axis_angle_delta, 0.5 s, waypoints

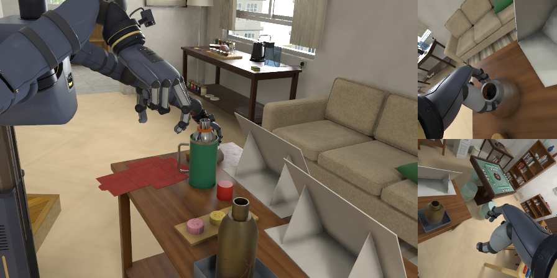R 351 -482 521, 0 0 -100, 79 -61 0, 65, tips 15 7 124, 24 86 126, 6 86 126, -10 40 66, -22 39 60. L 662 430 72, 0 0 -100, -87 -49 0, 50, tips 15 -12 125, 24 -77 126, 6 -77 125, -10 -40 66, -22 -39 59. Camera 297 -1121 749, 20 90 -38, 98 -20 5

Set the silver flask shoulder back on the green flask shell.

right position: 0.0 0.0 0.0; gripper: 6.4; thumb: 0.0 0.0 0.0; index: 0.0 0.0 0.0; middle: 0.0 -0.1 0.0; ring: 0.0 0.1 0.0; little: 0.0 0.0 -0.1
left position: -0.1 -0.1 2.7; gripper: 3.2; thumb: 0.3 -3.8 -1.0; index: -0.2 1.9 -0.4; middle: -0.1 1.9 -0.6; ring: 0.0 0.0 -0.5; little: 0.2 -0.1 -0.5
